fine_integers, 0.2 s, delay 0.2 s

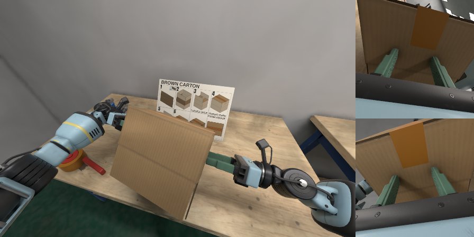R 393 -105 988, 38 93 -4, 68 -31 -66, 64. L 530 153 984, -45 -89 -5, -69 32 65, 65. Base. Head 0 41. Camera 192 0 1333, 75 0 -66, 0 -100 0
39257,-10543,98825,-16539,-3860,-9399,6402,52985,15254,98403,12771,-10046,3095,6453,0,0,0,19,7226

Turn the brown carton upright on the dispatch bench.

39596,-10131,98535,-16241,-1013,-7318,6402,52538,14317,98276,13819,-7711,696,6452,11,-15,-2,25,7227
